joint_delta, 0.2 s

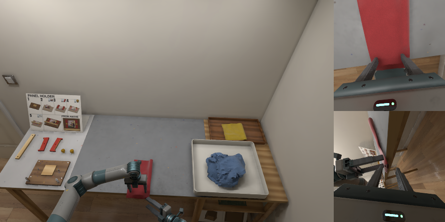R joints 2 54 -38 131 -142 17 -68, 473 -116 3, 58 77 -26, -41 0 -91, 48. L joints 66 10 -71 99 -112 106 82, 544 -43 16, 0 -2 -100, 1 -100 2, 84. Torso joints 639. Base. Camera -74 -236 1349, 71 2 -70, 5 -100 2

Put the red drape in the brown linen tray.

R508449503499492549487500 L499499499498499499500501 B500500500
